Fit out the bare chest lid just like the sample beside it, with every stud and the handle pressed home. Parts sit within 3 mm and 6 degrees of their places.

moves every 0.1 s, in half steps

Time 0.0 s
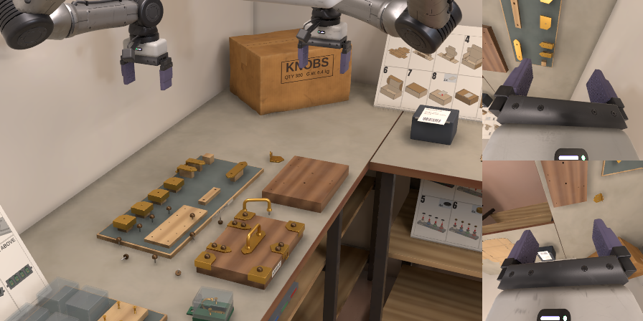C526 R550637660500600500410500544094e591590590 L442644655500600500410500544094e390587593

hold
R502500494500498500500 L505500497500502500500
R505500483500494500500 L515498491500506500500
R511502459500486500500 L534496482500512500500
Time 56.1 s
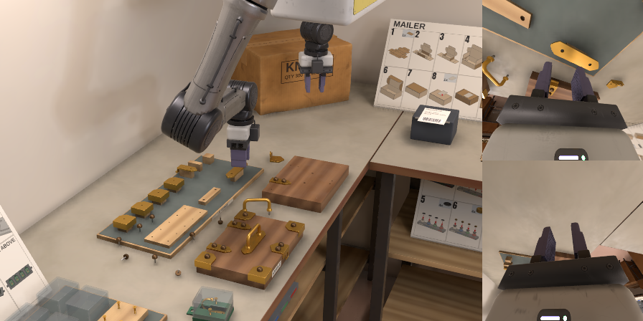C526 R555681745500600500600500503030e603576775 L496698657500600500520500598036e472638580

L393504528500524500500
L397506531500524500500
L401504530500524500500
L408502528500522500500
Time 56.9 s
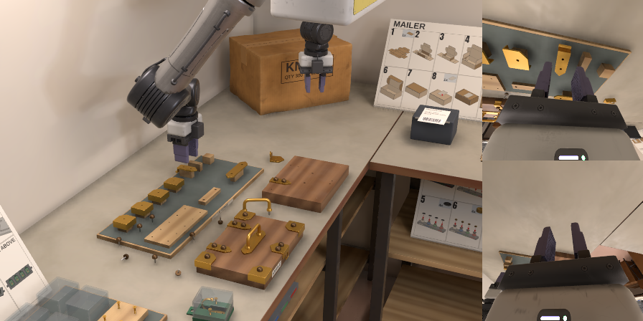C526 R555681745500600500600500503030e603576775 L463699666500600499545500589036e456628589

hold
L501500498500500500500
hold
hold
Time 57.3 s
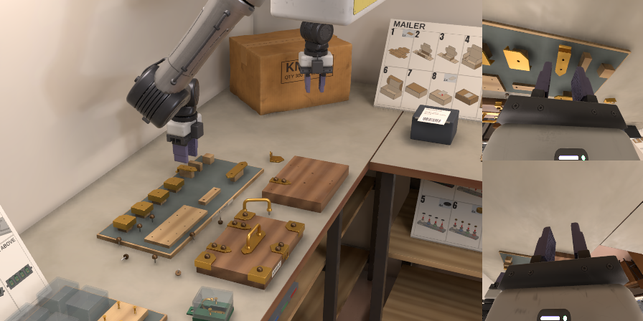C526 R555681746500600500600500503030e603576775 L463699666500600500545500589036e456628589

hold
L500506500
L500512500
L501522498
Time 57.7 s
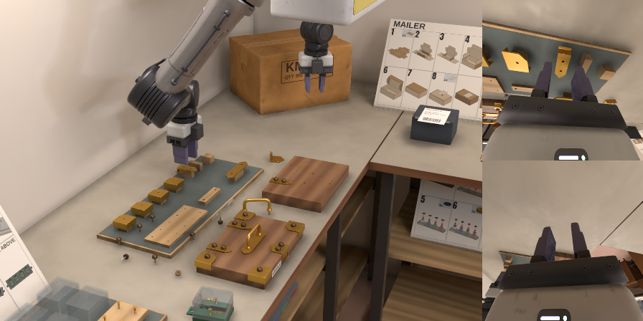C526 R555681746500600500600500503030e603576775 L463701666500600500545500589036e456628589

L500526500498502499500
L500524500
L498520501
L498514499
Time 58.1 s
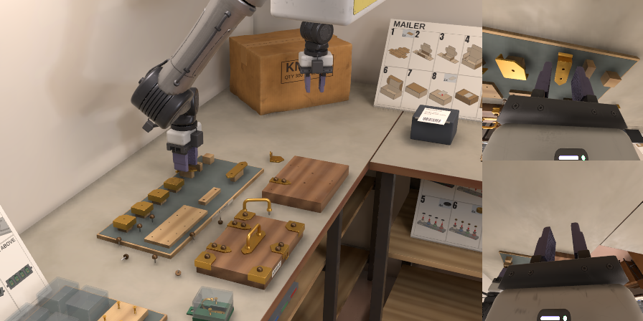C526 R555681745500600500600500503030e603576775 L462706666500600499546501589036e458629591

L500508500
hold
hold
L500500500500500500478
hold
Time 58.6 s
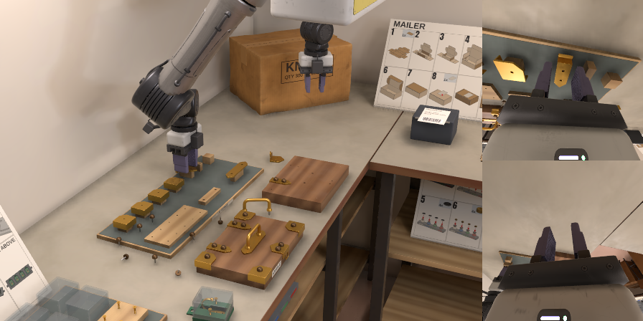C526 R555681745500600500600500503030e603576775 L462706666500600499546501589036e458629591

hold
hold
hold
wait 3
L500492500500500500490
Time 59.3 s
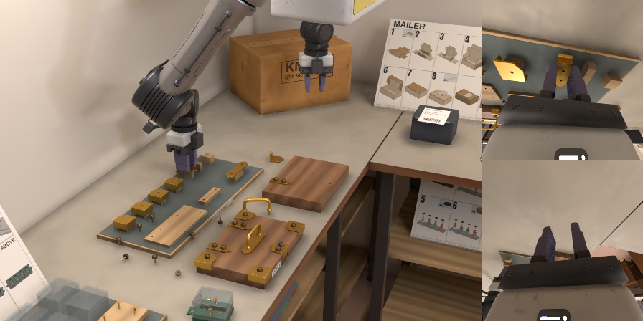C526 R555681745500600500600500503030e603576775 L462706666500600499546501589021e458629591

L502484501
L506472500
L518464501
L545470503e510508494
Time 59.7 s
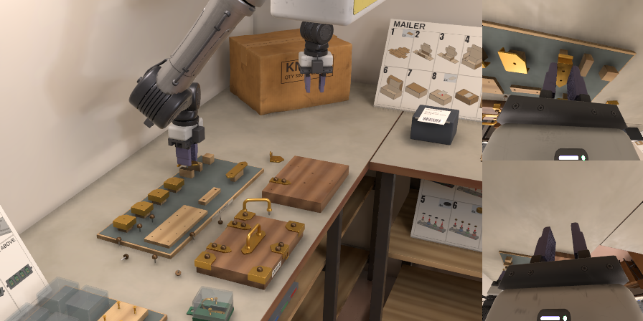C526 R555681745500600500600500503030e603576775 L464701666500600499546501589021e457628590

L570480508500498500500e525518500
L593490510
L603496510
L605498509
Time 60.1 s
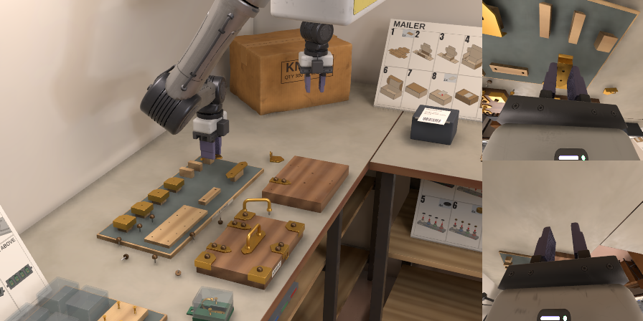C526 R555681746500600500600500503030e603576775 L482698668500600499545501589021e463633591

L605496509500498500500
L606496507
L606496507
L603496508502498499500
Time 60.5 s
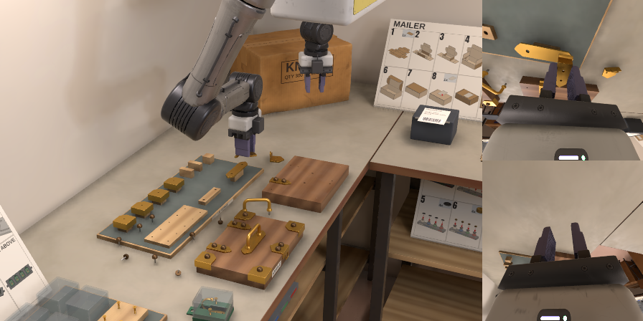C526 R555681745500600500600500503030e603576775 L504697669500600499544501590021e474638595

L603496510
L601496510
L599500509500498500500
L578514508
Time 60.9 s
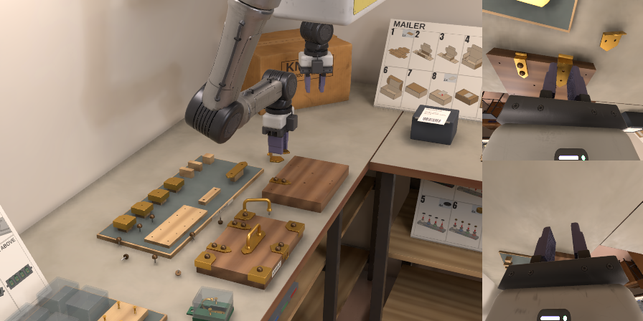C526 R555681745500600500600500503030e603576775 L526697671500600500543500590021e486643601

L555524504
L526526503
L508520500
L500510500
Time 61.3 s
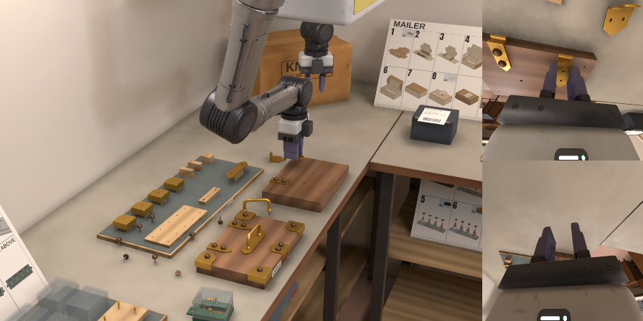C526 R555681745500600500600500503030e603576775 L534702672500600500543500590021e492644603

L498504499
hold
L500500500
hold
L501500498
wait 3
